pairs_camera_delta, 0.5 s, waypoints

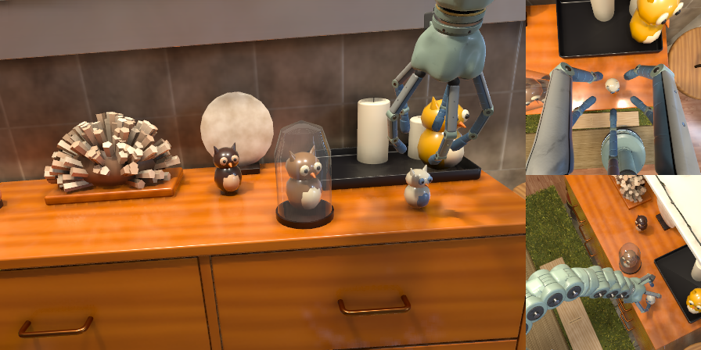R 267 -57 680, 8 70 71, 57 55 -61, 72, tips 0 -42 191, 40 -13 191, 25 34 192, -25 34 191, -40 -13 191. Camera 1152, -7 -93 -36

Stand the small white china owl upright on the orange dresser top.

position x=+2 y=-55 z=-40 rotation rx=-2.6 ry=+0.1 rz=+0.0 thumb thumb_x=+0 thumb_y=+1 thumb_z=+0 index index_x=+0 index_y=+0 index_z=+0 middle middle_x=+0 middle_y=+0 middle_z=+0 ring ring_x=+0 ring_y=+0 ring_z=+0 little little_x=+0 little_y=+0 little_z=+0
